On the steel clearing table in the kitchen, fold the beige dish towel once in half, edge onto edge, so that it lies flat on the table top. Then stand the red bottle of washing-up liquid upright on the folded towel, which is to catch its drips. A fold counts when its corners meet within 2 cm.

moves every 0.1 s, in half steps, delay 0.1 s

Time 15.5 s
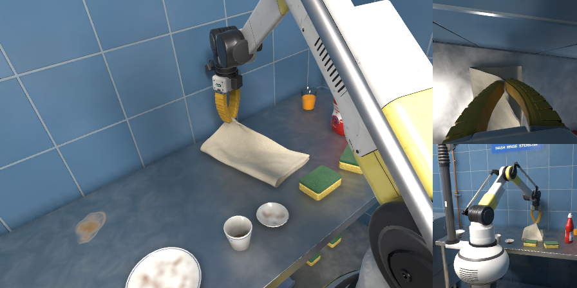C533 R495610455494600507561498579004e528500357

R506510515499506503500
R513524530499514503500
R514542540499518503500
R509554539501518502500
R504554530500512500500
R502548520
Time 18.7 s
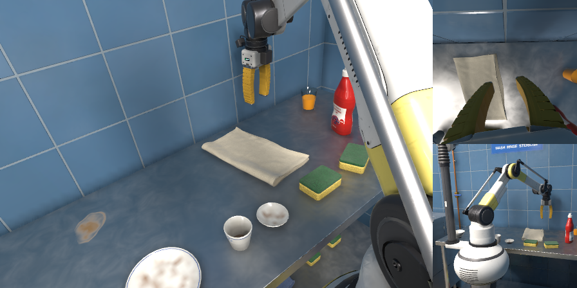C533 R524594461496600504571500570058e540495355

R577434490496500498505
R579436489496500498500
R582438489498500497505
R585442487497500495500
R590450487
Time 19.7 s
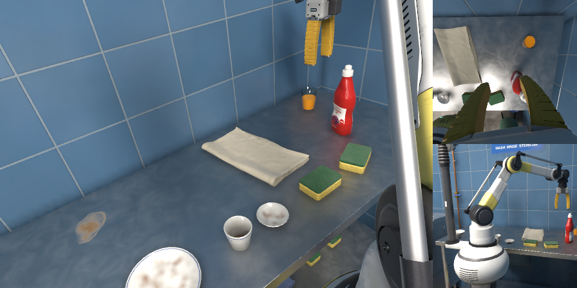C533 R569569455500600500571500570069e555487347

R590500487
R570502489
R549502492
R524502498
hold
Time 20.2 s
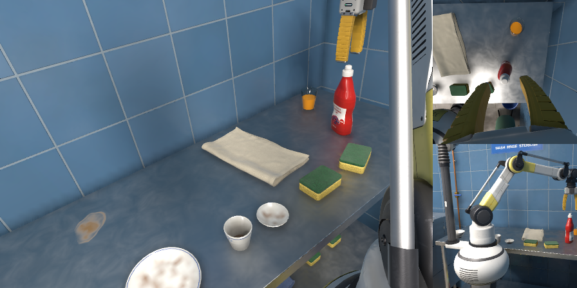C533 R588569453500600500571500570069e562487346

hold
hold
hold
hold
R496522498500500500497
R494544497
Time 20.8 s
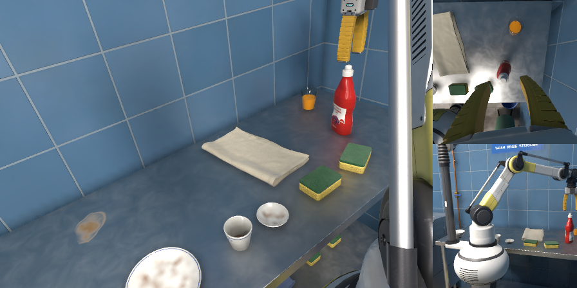C533 R588570453500600500571500570069e562488346

R495554496500500500492
R499552498498500501487
R499546498
R498536501
R500520500
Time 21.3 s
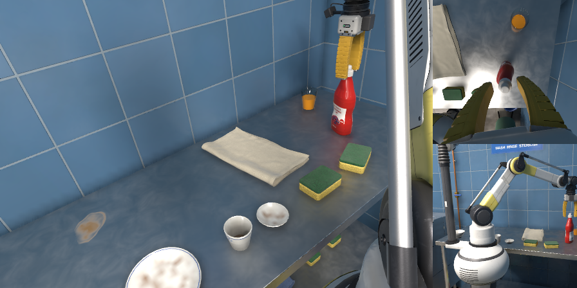C533 R587583452500600500571500570056e563489348

R500506500
hold
R500500500500500500480
hold
hold
hold
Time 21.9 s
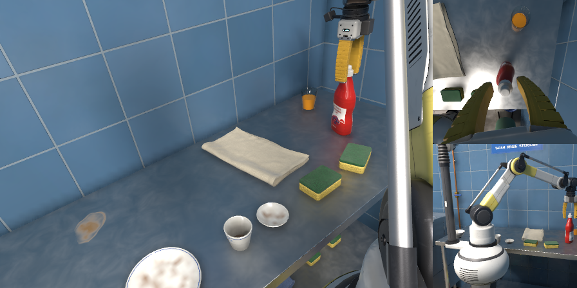C533 R587585452500600500571500570056e563490349

hold
hold
R500500500500500500481
hold
hold
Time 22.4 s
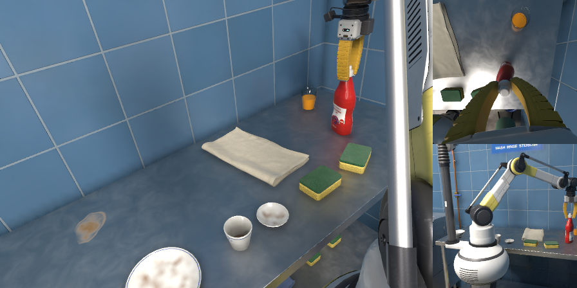C533 R587584452500600500571500570027e563490349

hold
hold
R500502500500500500492
hold
hold
R500482500
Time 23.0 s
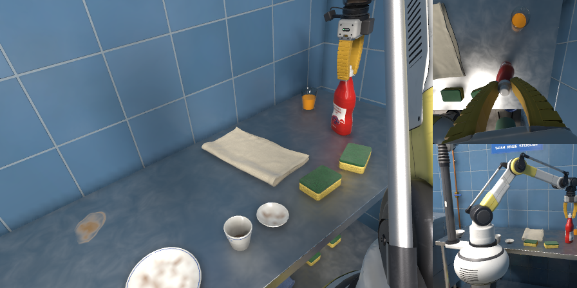C533 R587584452500600500571500570026e563490349

R497462499
R489436497
R475422494
R444440484
R412470477
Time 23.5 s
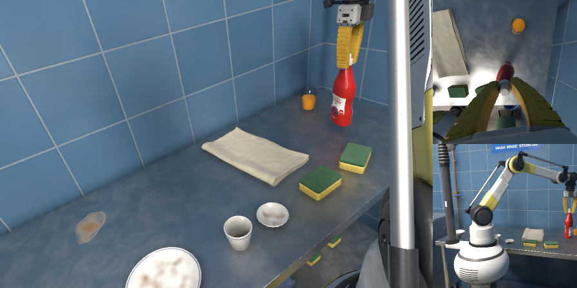C533 R585573452500600500571501570026e561487346

R393488472
R392494473500500500500
R391498471
R388496470
R388496470
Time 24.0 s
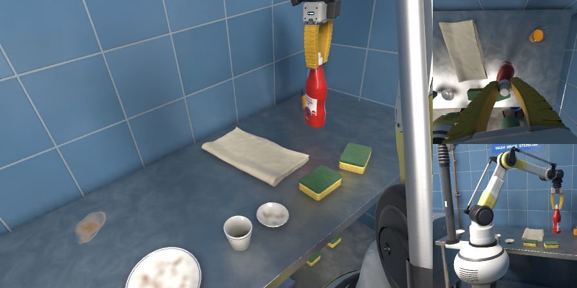C533 R559570445501600500571499570026e552480337

R391496471
R393498472
R393498472
R396502473
R403508476
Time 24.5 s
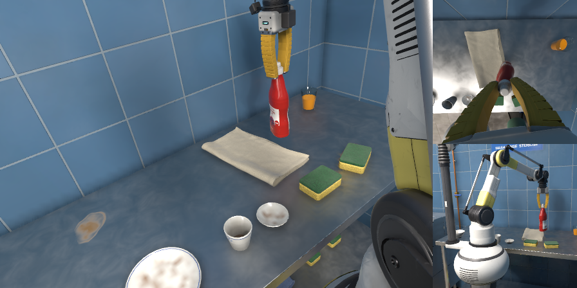C533 R530570437501600500571499570026e543477331

R426526481
R455542487
R478544494
R493536500
R500528500
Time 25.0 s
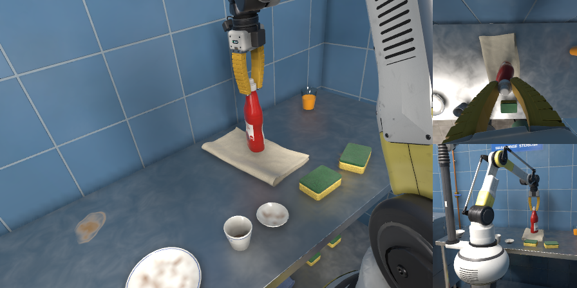C533 R513578432500600500571500570026e538478331

R502520499
R502510499
R500502500
hold
hold
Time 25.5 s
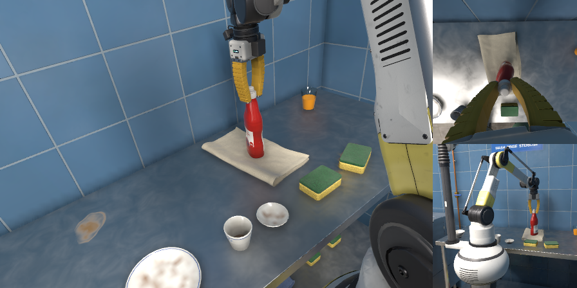C533 R513583432500600500571500570026e537479333

R500504500500500500516
R500502500500500500540
R500500500500500500540
R500500500500500500540
R500498500500500500540
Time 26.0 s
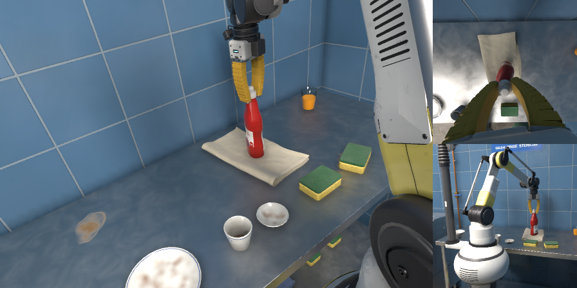C533 R513583432500600500571500570032e537479333

R500494500500500500534
R500478500
R500456500500500500508
R500434500
R501420495500500500504
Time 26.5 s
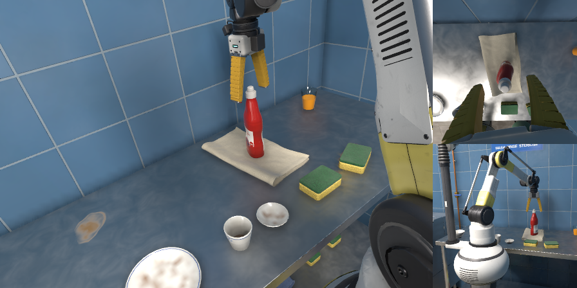C533 R513576432500600500571500570096e538477330

R506422478
R512428456
R518446432
R521464421
R517478430
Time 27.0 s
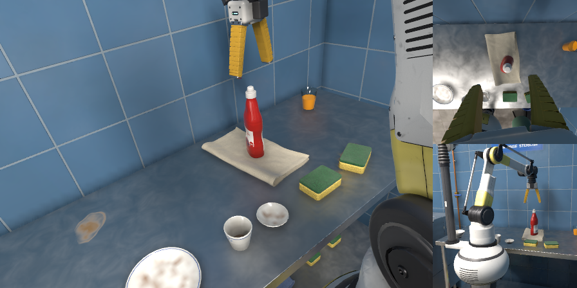C533 R515559424500600500571500570100e541472319

R511484452
R506494478
R503498494
hold
hold
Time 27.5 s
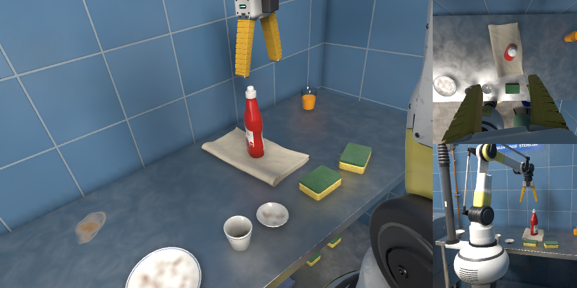C533 R518556413500600500571500570100e544468307

hold
hold
hold
hold
hold
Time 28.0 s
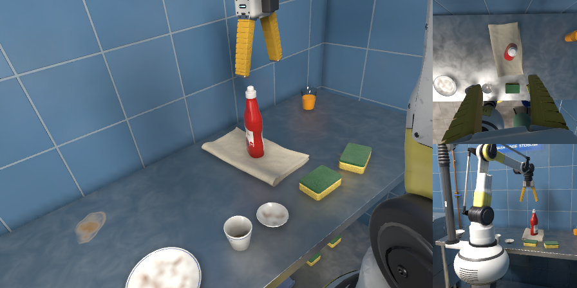C533 R518556413500600500571500570100e544469308

hold
hold
hold
hold
hold
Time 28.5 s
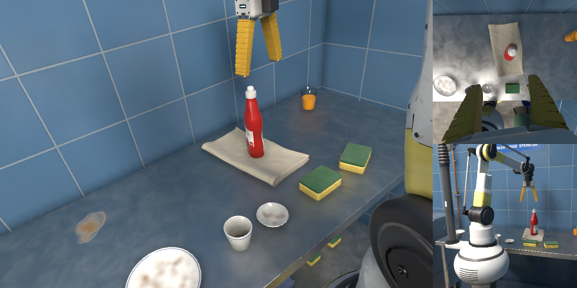C533 R518556413500600500571500570100e544469308

done
